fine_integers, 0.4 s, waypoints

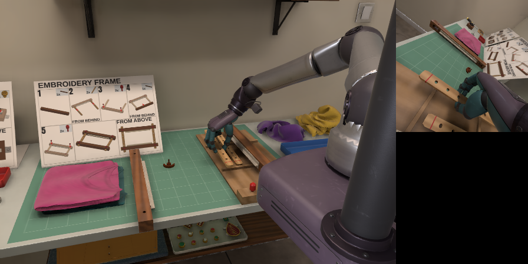R 604 12 62, 0 0 -100, 12 99 0, 19, tips 15 29 124, 23 63 125, 6 63 125, -10 43 56, -22 42 51. Base. Camera -244 441 538, 85 -35 -40, -37 -93 2
60359,1152,6244,-1904,-31350,6,1855,1508,2939,12391,2329,6302,12521,588,6287,12492,-1005,4335,5553,-2183,4171,5090,0,0,0

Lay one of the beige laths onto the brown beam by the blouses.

56980,4578,8716,-5530,-30819,15,404,1701,5090,11650,2160,5129,12110,548,5224,12030,-1019,4366,5533,-2141,4169,5088,0,23,4
